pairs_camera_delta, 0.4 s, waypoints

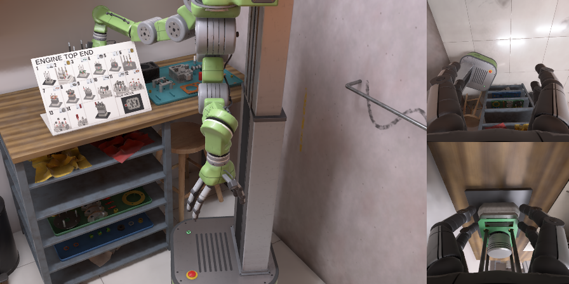R -539 -329 2160, -21 89 41, 59 45 -67, 76, tips 18 -46 146, 18 46 147, -18 46 147, -18 -46 147. L 8 173 1316, -3 84 54, -89 23 -40, 126, tips 18 74 147, 18 -74 147, -18 -74 147, -18 74 147. Base. Camera 1782, 2 -84 -54

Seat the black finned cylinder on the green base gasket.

R: position x=+7 y=-54 z=-32 rotation rx=+0.0 ry=+0.1 rz=+0.0 grip=+1 thumb thumb_x=+0 thumb_y=+0 thumb_z=+0 index index_x=+0 index_y=+0 index_z=+0 middle middle_x=+0 middle_y=+0 middle_z=+0 ring ring_x=+0 ring_y=-1 ring_z=+0 | L: position x=+0 y=+0 z=+0 | base forward=+0 left=+0 turn_left=+0.0
